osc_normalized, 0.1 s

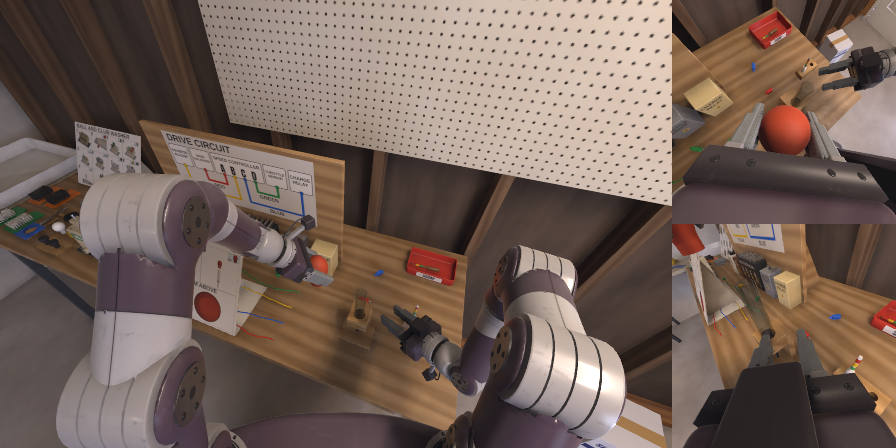R 400 -148 176, 75 57 -34, 60 -80 -1, 36. L 452 33 307, 22 -61 -76, -94 -33 0, 55. Base. Camera 24 -2 882, 72 0 -70, 0 -100 0

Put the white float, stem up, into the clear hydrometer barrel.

[0.043, -0.088, 0.010, -0.061, 0.101, -0.021, 0.23, 0.002, 0.002, -0.001, 0.000, 0.000, 0.000, 0.03, 0.000, 0.000, 0.000]
